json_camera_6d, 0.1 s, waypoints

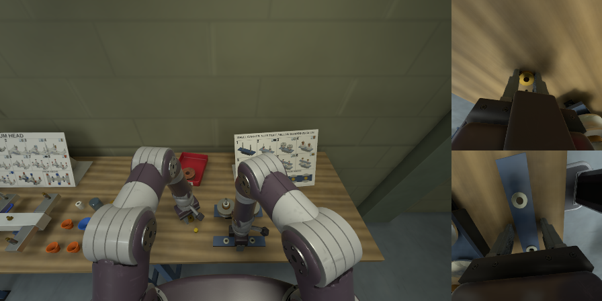R 58 379 790, 0 72 70, 0 70 -72, 56. L -162 309 858, 0 72 70, 80 -42 43, 31. Base. Camera 835, 0 -72 -70
{"right": {"position": [0.058, 0.379, 0.790], "rotation": [1.000, 0.003, -0.001, -0.002, 0.698, -0.716], "gripper": 0.056}, "left": {"position": [-0.162, 0.309, 0.858], "rotation": [-0.599, -0.557, 0.575, 0.800, -0.422, 0.426], "gripper": 0.031}, "base": [0.000, 0.000, 0.000]}

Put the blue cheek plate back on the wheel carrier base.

{"right": {"position": [0.057, 0.379, 0.790], "rotation": [1.000, 0.002, 0.000, -0.002, 0.701, -0.713], "gripper": 0.056}, "left": {"position": [-0.162, 0.308, 0.860], "rotation": [-0.598, -0.562, 0.571, 0.801, -0.420, 0.426], "gripper": 0.000}, "base": [0.001, 0.001, -0.001]}
